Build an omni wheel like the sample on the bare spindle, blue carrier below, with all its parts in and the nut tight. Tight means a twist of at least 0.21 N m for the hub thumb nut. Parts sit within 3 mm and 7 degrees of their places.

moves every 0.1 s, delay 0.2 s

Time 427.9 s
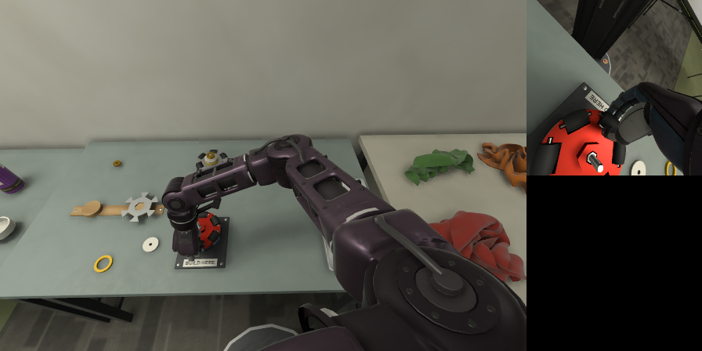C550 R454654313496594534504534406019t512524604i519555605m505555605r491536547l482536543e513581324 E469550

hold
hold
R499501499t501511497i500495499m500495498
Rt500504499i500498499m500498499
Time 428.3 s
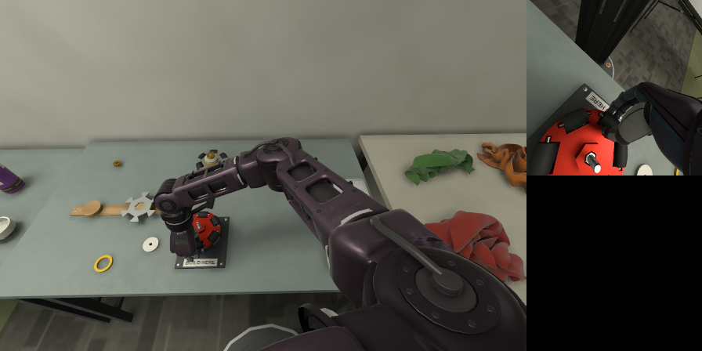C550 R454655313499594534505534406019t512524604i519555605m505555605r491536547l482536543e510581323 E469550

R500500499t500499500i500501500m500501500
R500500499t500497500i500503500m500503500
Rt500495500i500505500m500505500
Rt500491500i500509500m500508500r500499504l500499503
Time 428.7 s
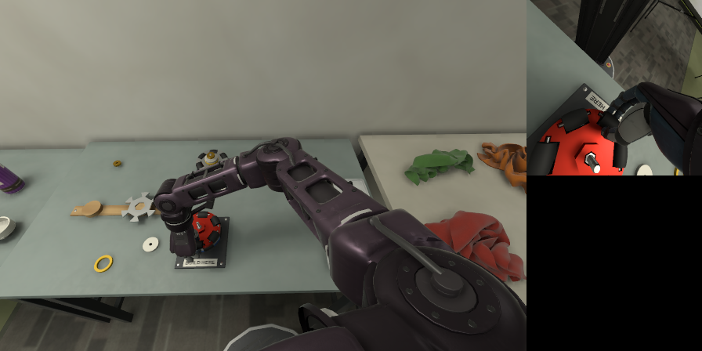C550 R454655313499594534505534406021t512523605i520556605m505556605r491536547l482536543e510581323 E469550

Ri500505500m500506500r500499503l501498504
Rt500496500r500498506l500499503
Rr500500503l501499504
Rr500500503l500499503
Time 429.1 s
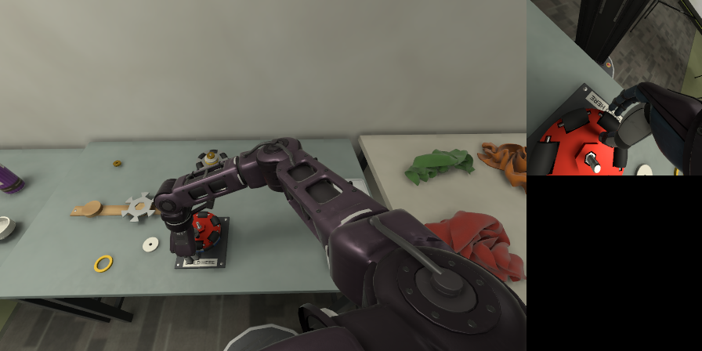C550 R454655313499594534505534406037t512515605i520564605m505564605r491535550l482534546e510581323 E469550

R500498499r500500502
R499487499l500499502e499485505
R498475499r500500501e499476508
R498467499r500500501e501473509
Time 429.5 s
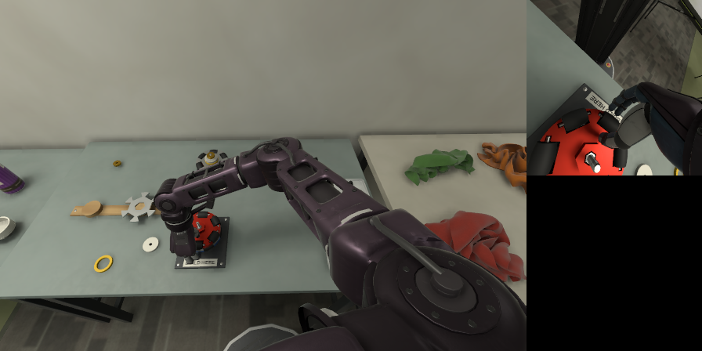C550 R453653313499594534505534406037t512515604i520563605m505564605r491534554l482533549e510579324 E469550

R499465499500500500500e500471508
R499469499e500474506
R500476499e499479504
R500487499e499488502
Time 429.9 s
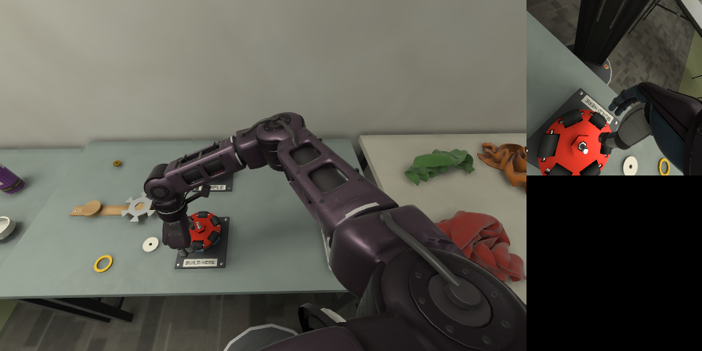C550 R453641313499594534505534406037t512515604i520563605m505564605r491534555l482532550e510570326 E469550

Re499494501
hold
hold
hold
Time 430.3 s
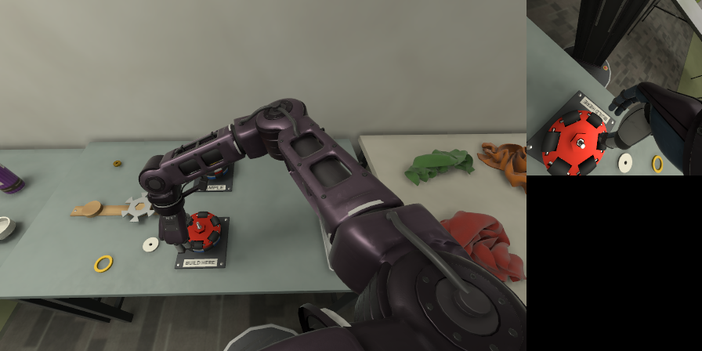C550 R453636313499594534505534406037t512515604i520563605m505564605r491534555l482532550e510564328 E469550

B501504500
B503511500
B506519500
B508527500
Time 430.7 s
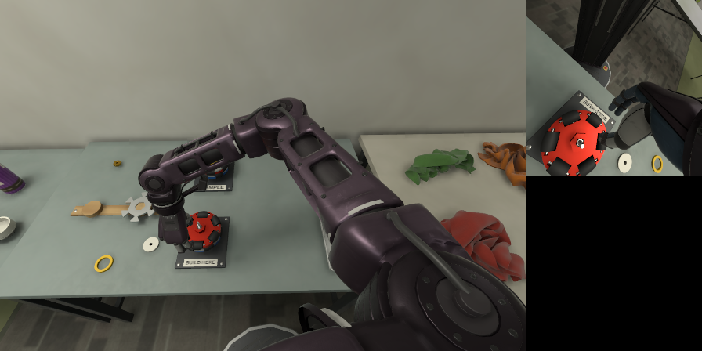C550 R453636313499594534505534406037t512515604i520563605m505564605r491534555l482532550e510564327 E469550

B509534500
B511541500
B513547500
B515553500
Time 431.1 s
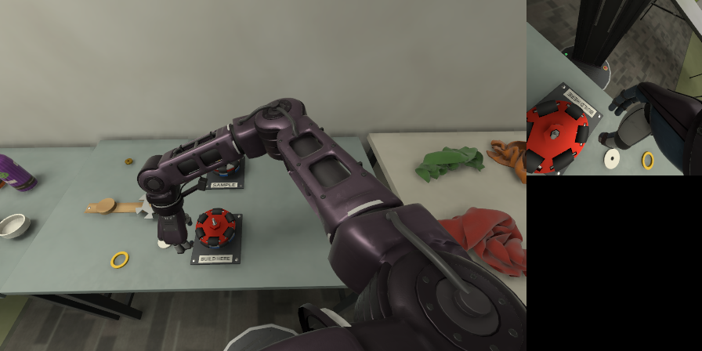C550 R453636313499594534505534406037t512515604i520563605m505564605r491534555l482532550e509564327 E469550

B516557500
B518561500
B519564500
B519567501
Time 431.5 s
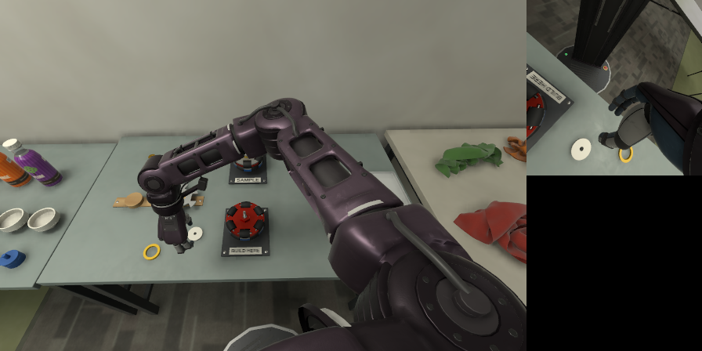C550 R453636313499594534505534406037t512515604i520563605m505564605r491534555l482532550e513564328 E469550

B519569501
B519570500
B519568500
B519567500
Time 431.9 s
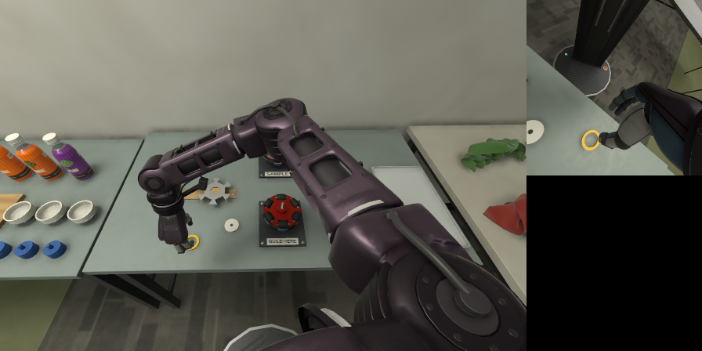C550 R453636313499594534505534406037t512515604i520563605m505564605r491534555l482532550e514564328 E469550

B519564500
B517561500
B516557500
B515553500
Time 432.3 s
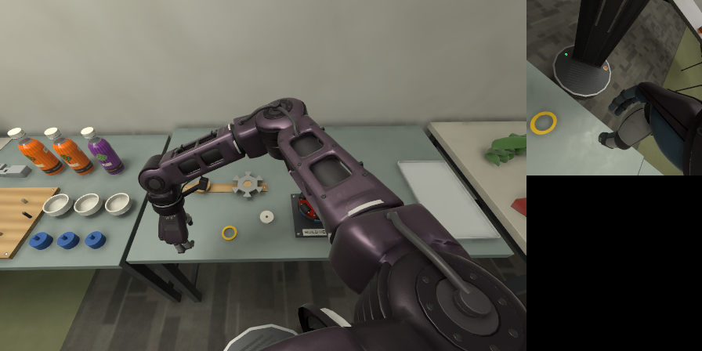C550 R453636313499594534505534406037t512515604i520563605m505564605r491534555l482532550e514564329 E469550

B513547500
B511541501
B510534500
B508526500
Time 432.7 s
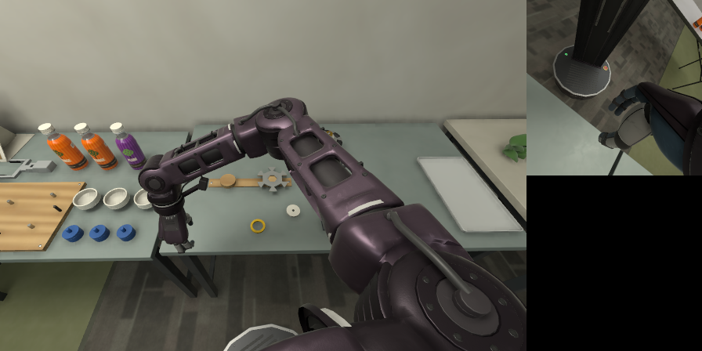C550 R453636313499594534505534406037t512515604i520563605m505564605r491534555l482532550e513564328 E469550

B505519500
B503512500
hold
hold
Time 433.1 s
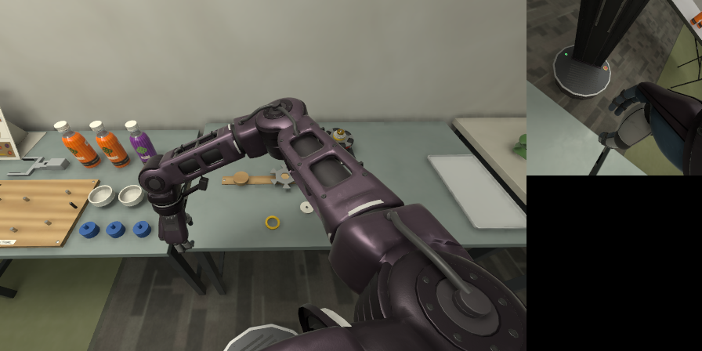C550 R454636313499594534505534406037t512515604i520563605m505564605r491534555l482532550e512564328 E469550

hold
hold
hold
R504500505499508500500t501498500i500503500m500502500
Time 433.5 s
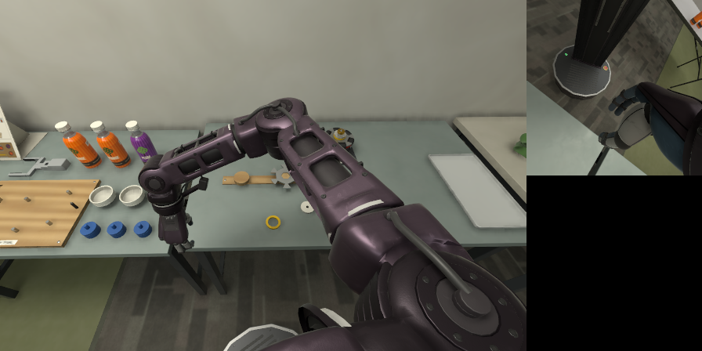C550 R453636313499594534505534406037t512515604i520563605m505564605r491534555l482532550e510564327 E469550

R510501511498516500500t501486500i500515500m500514500
R514502516498519500500t501476499i500523500m500525500
R517502517498519500500t500478499
R517503518498519501500t500486498
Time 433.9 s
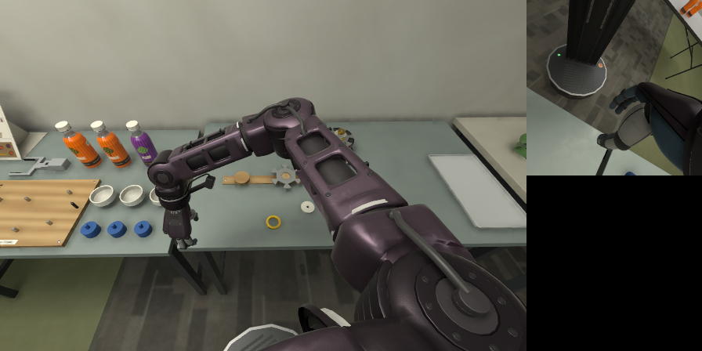C550 R456636317504595532491532406051t513508605i520572606m505571605r491534555l482532550e514564329 E469550

R517503519498519501500i500504499
R517503519498519501500
R518503519498518501500e524499502
R519504520498519501500e524499501
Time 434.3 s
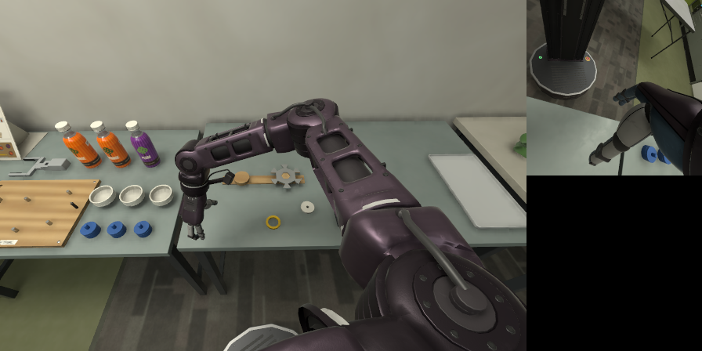C550 R463638325511596527464529411081t513490603i520588605m505589605r491534555l482532550e524565330 E469550

R519503520498519502500e525501500
R518503519498519502500e524501499
R518503519499519502500
R518502519499518502500
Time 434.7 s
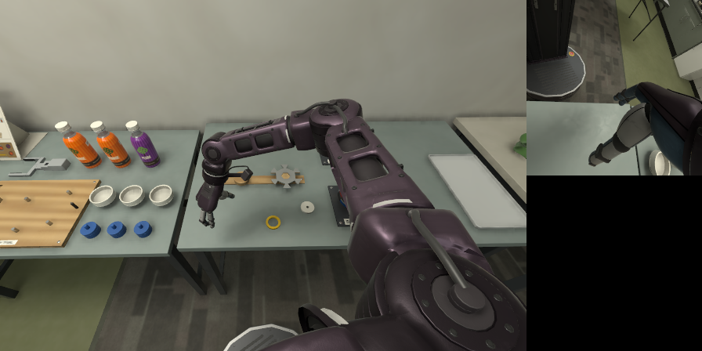C550 R472640333516597519440525424081t513489603i520589604m505589605r491534555l482532550e534566331 E469550

R519502519499519502500
R519503519498519502500
R518503519499519502500
R518503519499519502500
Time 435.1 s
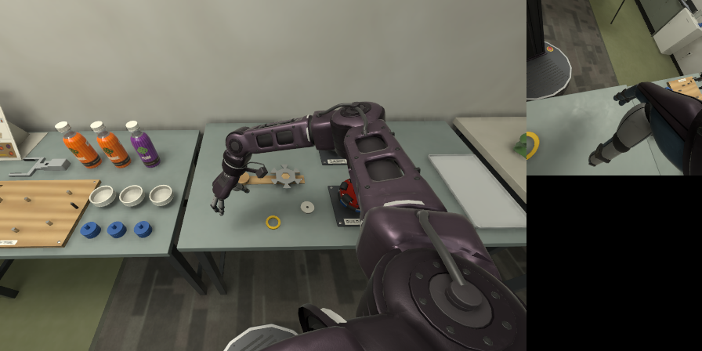C550 R480641342517598513421521443081t513489603i520589604m505589605r491534555l482532550e544567330 E469550

R518503519499519502500
R518503519500519502500
R517503519500519502500e515497496
R518503519500519503500
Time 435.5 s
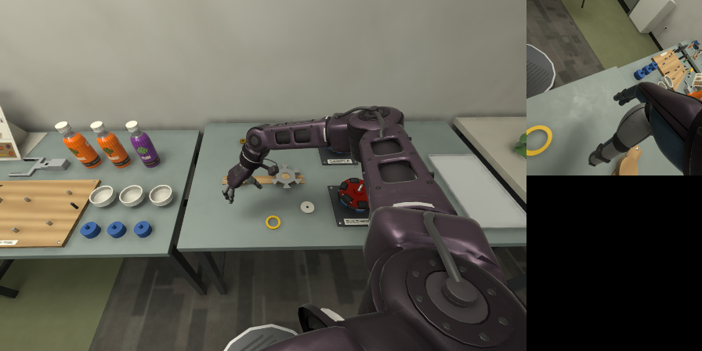C550 R487643350517598506407518467081t513489603i520589604m505589605r491534555l482532550e551568328 E469550

R519504519500519503500
R519505519500519502500
R518505519500519502500
R517505518501518502500
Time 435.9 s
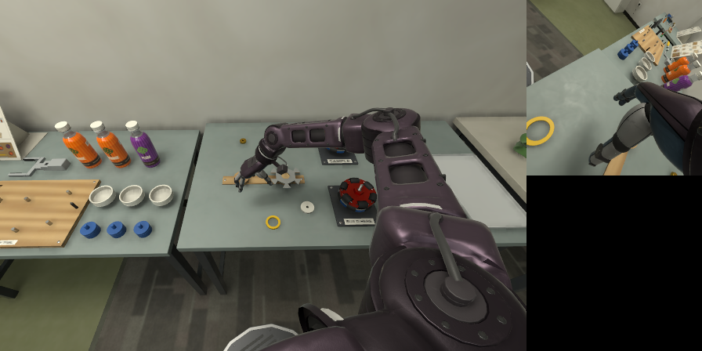C550 R496645360514599500401514497081t513489603i520589604m505589605r491534555l482532550e558568326 E469550

R518506518501518502500
R518505518501519503500
R518505518501520503500
R518506518502519502500
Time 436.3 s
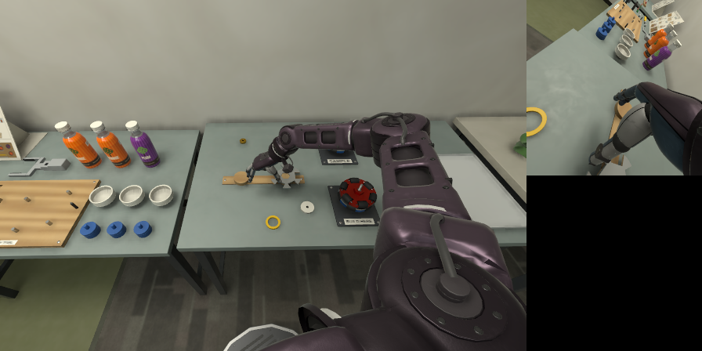C550 R502647367511599497403511521081t513489603i520589604m505589605r491534555l482532550e561569325 E469550

R518507519502518502500e503500498
R518508519502519502500
R517509519502519502500
R517511518502519502500
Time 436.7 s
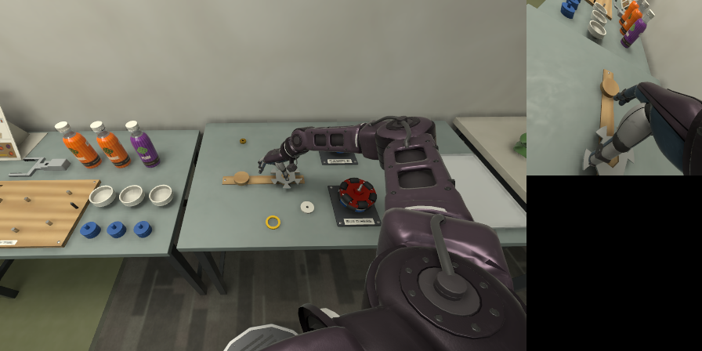C550 R510650375506600497412507547081t513489603i520589604m505589605r491534555l482532550e564570323 E469550

R516511516502519502500
R515512513502519501500
R513513511502519501500
R508513508502517501500
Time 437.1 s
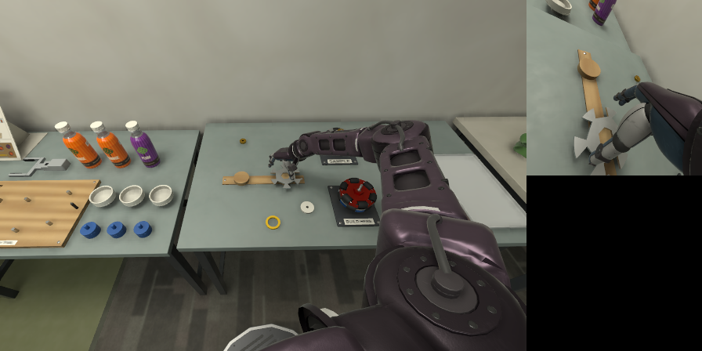C550 R517655383502600498429503570081t513489603i520589604m505589605r491534555l482532550e563571323 E469550

R504512504502514501500
R500507501502508501500
R499502499501503500500
hold
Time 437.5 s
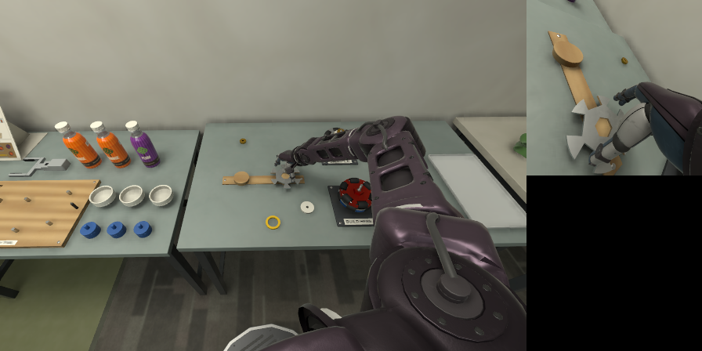C550 R520661386500600500447500585081t513489603i520589604m505589605r491534555l482532550e558571325 E469550

hold
R501504498500501500500
R503508498
R502509498e501510496
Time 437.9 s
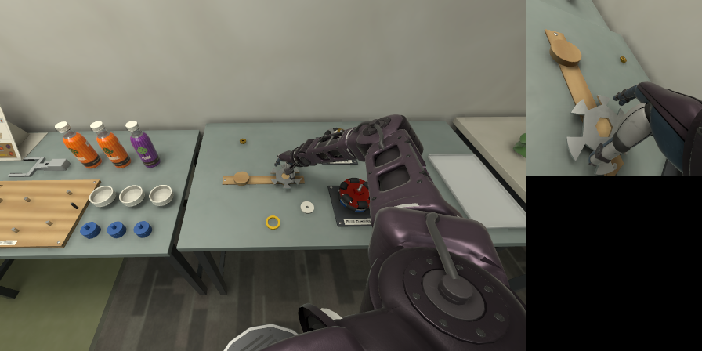C550 R520661387500600500447500585081t513489603i520589604m505589605r491534555l482532550e557571326 E469550

R501507498
R500505498
R499503499
R499501499
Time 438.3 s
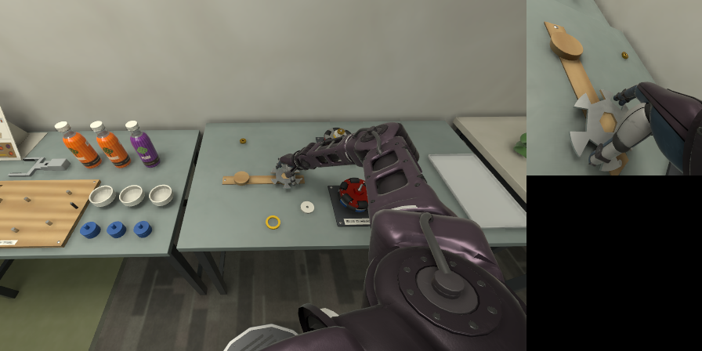C550 R521665386500600500448500585081t513489603i520589604m505589605r491534555l482532550e557574325 E469550

hold
hold
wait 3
R499498497
hold
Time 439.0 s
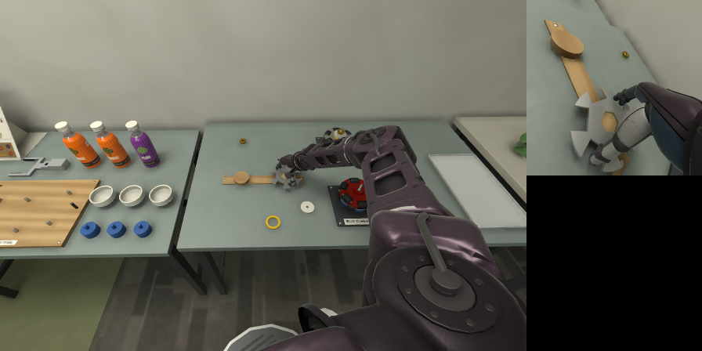C550 R521665386500600500448500585081t513489603i520589604m505589605r491534555l482532550e557576324 E469550

R499499498
hold
hold
hold
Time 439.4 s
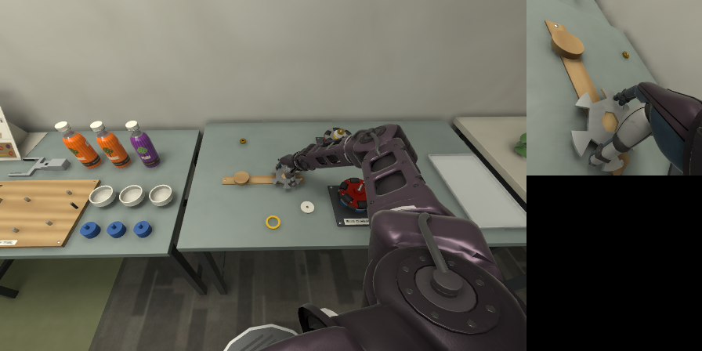C550 R521665386500600500448500585081t513489603i520589604m505589605r491534555l482532550e557575325 E469550

hold
R499500499
hold
R500500499
hold
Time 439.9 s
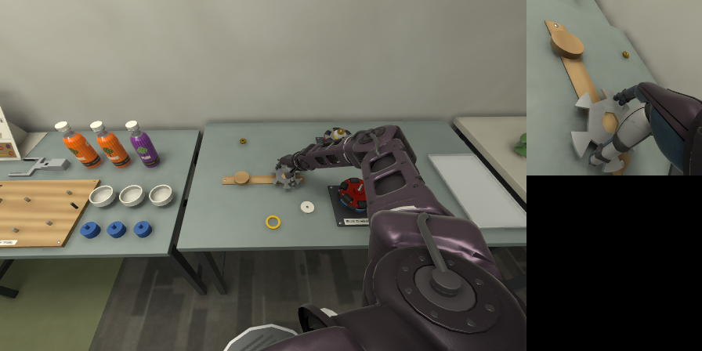C550 R521666386500600500448500585081t513489603i520589604m505589605r491534555l482532550e556576324 E469550

hold
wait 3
R499499498t500510501i500495501m500495500
hold
Rt500509501i500494500m500495500
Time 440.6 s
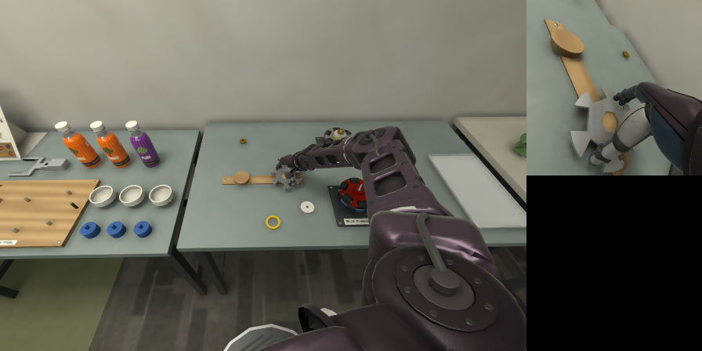C550 R521666387500600500448500585081t513490603i520589604m505589605r491534555l482532550e557576324 E469550

Rt500507500i500495500m500495500
Rt500507500i500495500m500495500
Rt500502500i500500501m500495500
Rt500507501i500496501m500497501
Rt500515500i500491501m500493500r500500498l501501498
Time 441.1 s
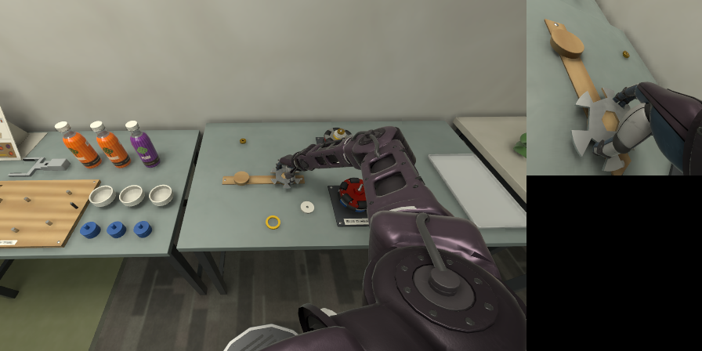C550 R521666386500600500448500585070t513500604i520583605m505583605r491534555l482532550e557576324 E469550

Rt500524499i499486501m500489500
Rt501525499m500488500r500500498
Rr500500498l500500498
R499496499r500500498
R499488499r500500498l500500498
R500482499r500500498l501500498e511492500
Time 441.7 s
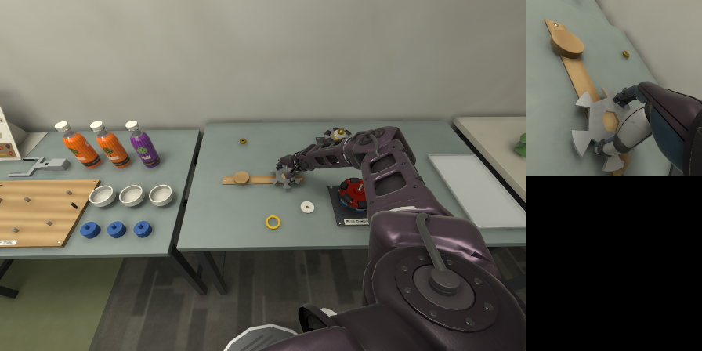C550 R521666387500600500448500585068t513501604i520581605m505581605r492534553l482533548e557576324 E469550

R500487498e510496498
Rr500500498l500501498e504499499
hold
hold
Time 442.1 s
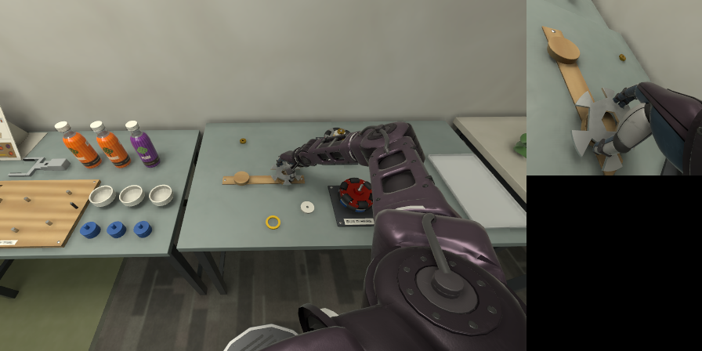C550 R521661387500600500448500585068t513501604i520581605m505581606r492534550l482533545e560573324 E469550

Rr500501498l500501499
hold
R505493498500501500500
R514485498500502500500
